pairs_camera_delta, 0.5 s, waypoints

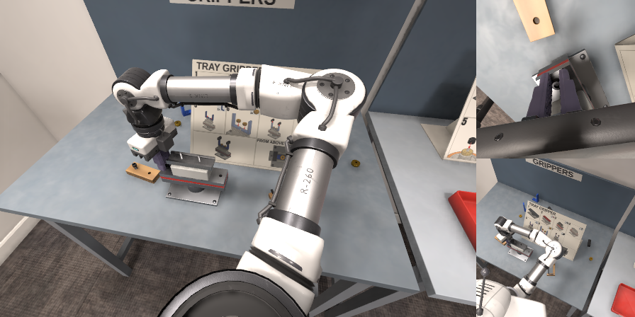R -202 14 591, 0 68 73, 45 -66 61, 12. Base. Camera 528, 0 -68 -74

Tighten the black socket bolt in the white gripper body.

position x=+1 y=-1 z=+1 rotation rx=+0.0 ry=+9.9 rz=+10.8 grip=+14 | base forward=+0 left=+0 turn_left=+0.0
